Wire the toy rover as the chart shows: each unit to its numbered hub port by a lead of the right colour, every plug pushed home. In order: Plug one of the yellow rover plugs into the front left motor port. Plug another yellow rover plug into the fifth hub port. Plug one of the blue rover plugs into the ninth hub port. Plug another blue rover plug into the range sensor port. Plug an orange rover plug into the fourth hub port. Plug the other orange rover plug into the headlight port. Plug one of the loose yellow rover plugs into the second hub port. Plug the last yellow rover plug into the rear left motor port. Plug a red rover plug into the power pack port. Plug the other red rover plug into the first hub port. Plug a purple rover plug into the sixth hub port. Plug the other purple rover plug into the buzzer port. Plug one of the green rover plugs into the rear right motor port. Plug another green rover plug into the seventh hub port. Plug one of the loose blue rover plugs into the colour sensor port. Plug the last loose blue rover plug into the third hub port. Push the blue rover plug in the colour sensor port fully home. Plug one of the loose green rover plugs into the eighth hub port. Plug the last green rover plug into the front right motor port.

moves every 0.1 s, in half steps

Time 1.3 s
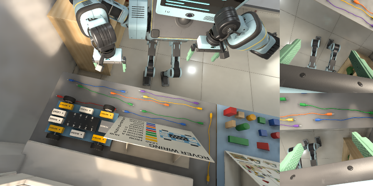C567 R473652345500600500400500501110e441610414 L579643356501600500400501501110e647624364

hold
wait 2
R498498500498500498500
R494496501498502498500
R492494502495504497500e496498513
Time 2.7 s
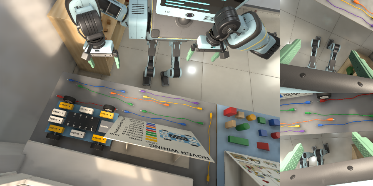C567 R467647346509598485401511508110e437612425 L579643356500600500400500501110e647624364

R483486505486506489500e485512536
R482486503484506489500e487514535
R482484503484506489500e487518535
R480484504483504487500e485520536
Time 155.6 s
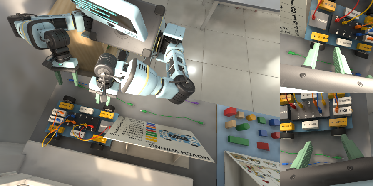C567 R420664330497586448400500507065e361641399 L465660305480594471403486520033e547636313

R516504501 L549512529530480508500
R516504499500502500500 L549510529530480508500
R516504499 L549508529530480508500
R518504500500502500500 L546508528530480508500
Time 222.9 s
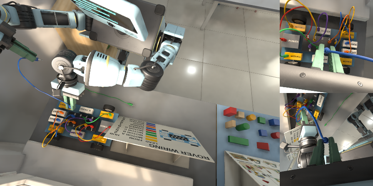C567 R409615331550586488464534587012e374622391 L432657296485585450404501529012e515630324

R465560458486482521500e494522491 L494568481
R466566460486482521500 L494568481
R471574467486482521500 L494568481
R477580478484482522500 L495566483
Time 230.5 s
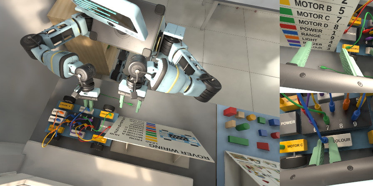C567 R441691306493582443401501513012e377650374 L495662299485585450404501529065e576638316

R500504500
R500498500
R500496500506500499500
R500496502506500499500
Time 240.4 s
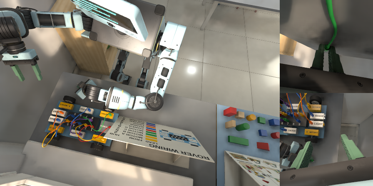C567 R385650328504585448400500492065e353645415 L416709350439563547439500421012e526684316

L504484499
L509464496
L520440490
L532422488499500496500e521448484
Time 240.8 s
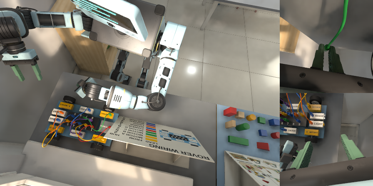C567 R385650328504585448400500492065e353645415 L418701349438563547439500421012e527680315

L544414485497502494500e527436480
L550412486495502493500
L554412485495500493500
L554410483495500493500
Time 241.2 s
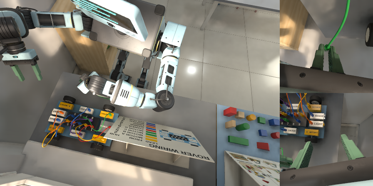C567 R385650328504585448400500492065e353645415 L429682346442568545439500421012e534667311

R502500500 L554412483494500491500
R508504500 L554412485494500491500
R529512504 L555410487495500493500
R553520508 L554412485495502493500
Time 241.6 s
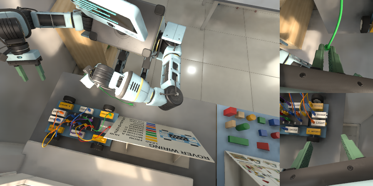C567 R390652329504585448400500492065e353645415 L442659342446573541439500421012e540654310

R571526510500498500500e504496487 L548422484496502493500e521448504
R584530514e506492480 L540434484e519454504
R591532515502498500500e509492474 L528450484498500498500
R591534515 L520462486
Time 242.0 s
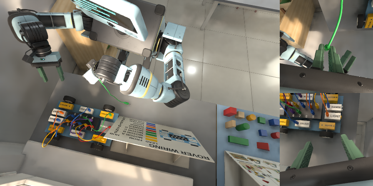C567 R408659332505586449400500491065e355644411 L450646339448576540439500421012e544644311

R590534513500498500500 L518468486
R590534513 L518468486
R590534513 L514466489
R591536515502498500500 L509462492
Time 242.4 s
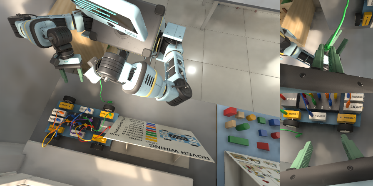C567 R428666335505586449401500490065e360642400 L454638336448576540439500421012e546641312

R589534517e534482444 L503456495
R589534517500498500500 L500446500502500502500
R591532517 L498428502505500507500
R591534517500498498500 L498412502509500513500
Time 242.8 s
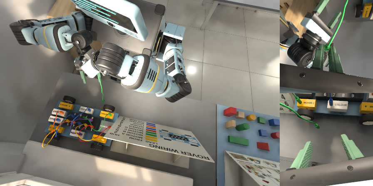C567 R446673339505586449401499489065e369639386 L454627336447574542439500421012e543635314

R589534517 L496402503511500514500
R583532516500498500500 L496400503511500514500
R562522512500498500500e551490457 L499424504509500513500
R538514507e532490477 L500452502506498509500
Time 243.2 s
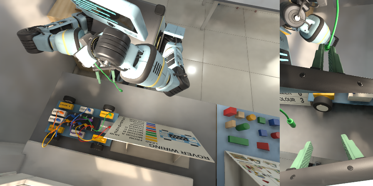C567 R463680342506586449401500488065e383637373 L454607336440565547438500421012e539627318

R517506503e514498489 L498478500
Re502500498
hold
hold
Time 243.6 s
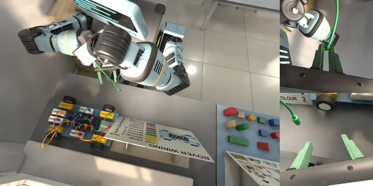C567 R465680343506586449401500488065e385636372 L453604337438563547439500421012e539626318

hold
R500500500
hold
hold
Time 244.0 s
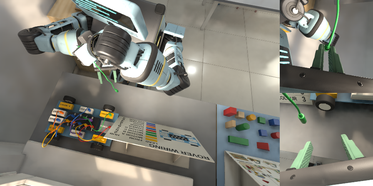C567 R465680343506586449401500488065e385637372 L453604337438563547439500421012e539626318

hold
hold
hold
hold
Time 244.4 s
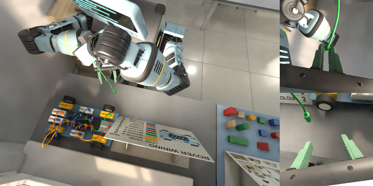C567 R465680343506586449401500488065e385637372 L453604337438563547439500421012e539626318

hold
hold
hold
hold
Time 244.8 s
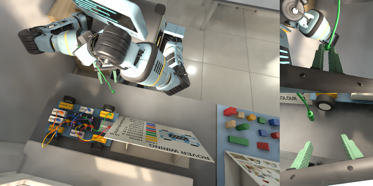C567 R465680343506586449401500488065e385637372 L453604337438563547439500421012e539626318

hold
hold
hold
hold
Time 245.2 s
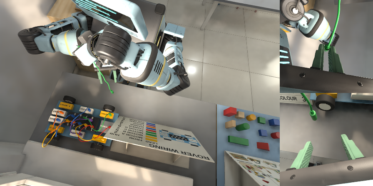C567 R465680343506586449401500488065e385637372 L453604337438563547439500421012e539626318

hold
hold
hold
hold
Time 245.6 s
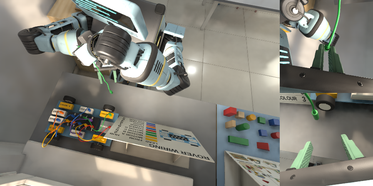C567 R465680343506586449401500488065e385637372 L453604337438563547439500421012e539626318

hold
hold
hold
hold
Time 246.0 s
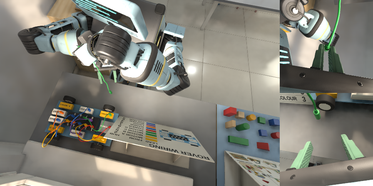C567 R465680343506586449401500488065e385637372 L453604337438563547439500421012e539626318

hold
hold
hold
hold
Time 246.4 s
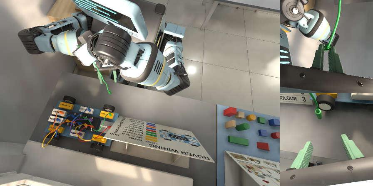C567 R465680343506586449401500488065e385637372 L453604337438563547439500421012e539626318

hold
hold
hold
hold
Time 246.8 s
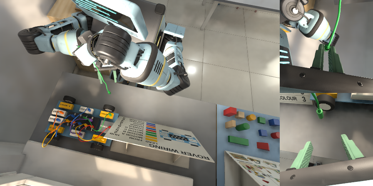C567 R465680343506586449401500488065e385637372 L453604337438563547439500421012e539626318

hold
hold
hold
hold
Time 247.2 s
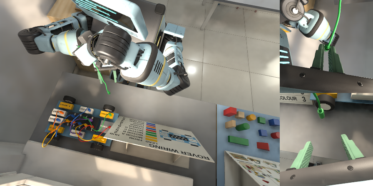C567 R465680343506586449401500488065e385637372 L453604337438563547439500421012e539626318

hold
hold
hold
hold
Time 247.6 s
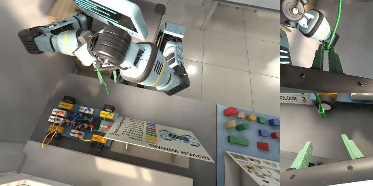C567 R465680343506586449401500488065e385637372 L453604337438563547439500421012e539626318

hold
hold
R500500488502498498471
R501500473504498497500
R502500457503500495500
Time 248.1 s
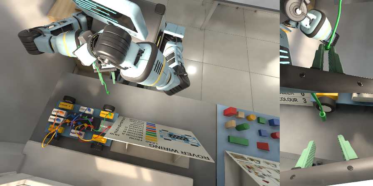C567 R465680341508586449401501487051e384638372 L453604337438563547439500421012e539626318

R504500446505500493500
R504500448
R504500456502500498500
R502500471
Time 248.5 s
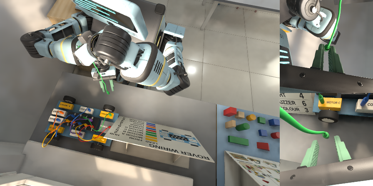C567 R466681329511587452401505487036e385641370 L453604336438563547439500421012e539626318

R501500484
hold
hold
R500500500500500500464
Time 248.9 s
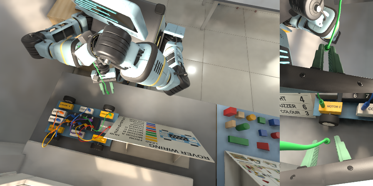C567 R466681327511587452401505487036e386642370 L453604337438563547439500421012e539626318

hold
hold
hold
hold
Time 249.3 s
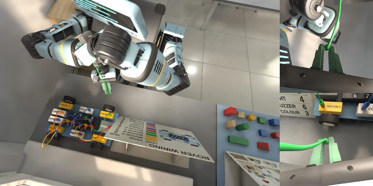C567 R466681327511587452401505487012e386642370 L453604337438563547439500421012e539626318

hold
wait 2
R491488498500502500500 L513498493498504498500
R480476494498504500500 L528496486493506497500
R468462492498506500500 L546494477487508496500
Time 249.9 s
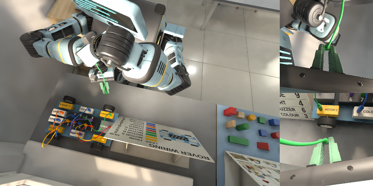C567 R463677326510587451401505489012e384641371 L458604334441566547436498423012e540625318

R455454490498508502500 L561496470480510494500
R444458486498508502500e470480532 L564508465478512492500
R438470486496508503500 L558522462478514492500e529496500
R429486483496510503500 L541534461478514494500
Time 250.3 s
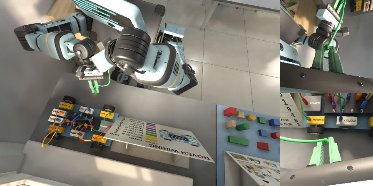C567 R452670323506586450400504494012e378637377 L470606327447574541430490429012e546624318

R425494482496510501500 L526538464478512494500
R423502482498510500500 L498544470478512492500
R423500482498510502500 L471540477476514492500
R424500484496510503500 L452538483478514492500
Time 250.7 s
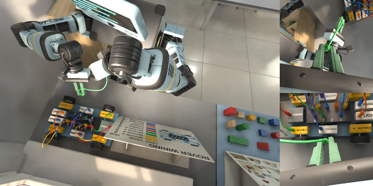C567 R436669319501585448400503502012e370640385 L470614321455583533423482439012e545625318

R422502485496510503500 L444536485478512494500
R424502484498508502500e471510538 L442538485476512494500
R427504482498508502500e478508531 L444542485476512494500
R439514481496508503500e480512524 L458552484478512494500
